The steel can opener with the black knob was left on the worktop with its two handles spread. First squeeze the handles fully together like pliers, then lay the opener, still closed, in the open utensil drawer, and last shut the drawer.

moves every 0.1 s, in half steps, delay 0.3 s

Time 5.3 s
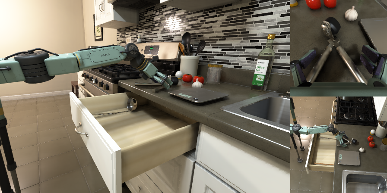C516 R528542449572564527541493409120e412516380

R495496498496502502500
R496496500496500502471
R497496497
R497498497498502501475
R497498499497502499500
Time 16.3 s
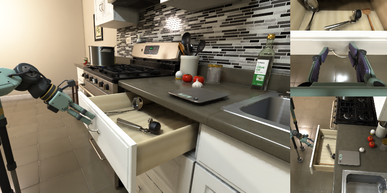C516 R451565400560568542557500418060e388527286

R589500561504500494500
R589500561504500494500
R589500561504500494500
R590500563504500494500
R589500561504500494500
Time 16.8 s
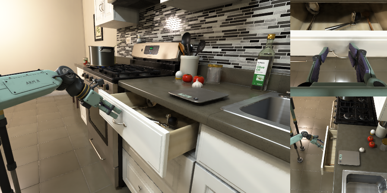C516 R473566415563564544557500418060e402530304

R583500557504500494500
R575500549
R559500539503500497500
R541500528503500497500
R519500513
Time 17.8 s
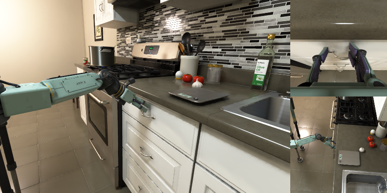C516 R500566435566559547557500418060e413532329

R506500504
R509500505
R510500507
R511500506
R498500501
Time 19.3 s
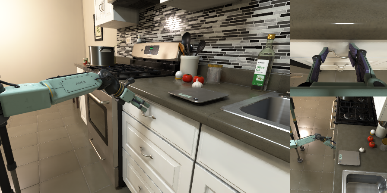C516 R498565433566559546557500418065e413532326

R443478462500500500540
R453482469
R469488479
R484496490
hold
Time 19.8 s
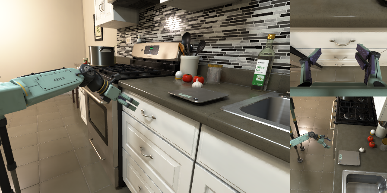C516 R483559423567558546557500418111e407530312

R500500500
hold
hold
hold
hold
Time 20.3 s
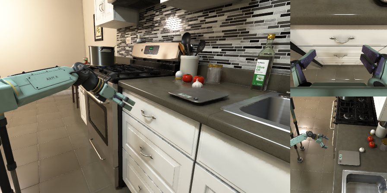C516 R482559422567558546557500418120e406530310

hold
hold
hold
hold
hold
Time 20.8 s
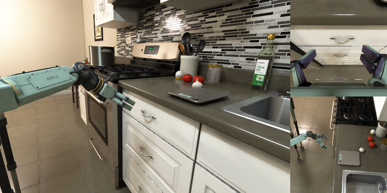C516 R482559422567558546557500418120e406529310

hold
hold
hold
hold
hold
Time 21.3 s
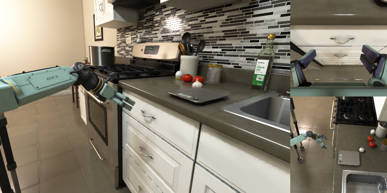C516 R482559422567558546557500418120e406529310

hold
hold
hold
hold
hold
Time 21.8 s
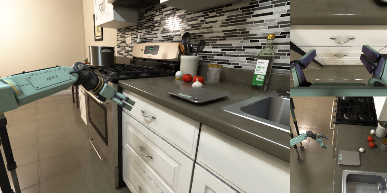C516 R482559422567558546557500418120e406529310

done
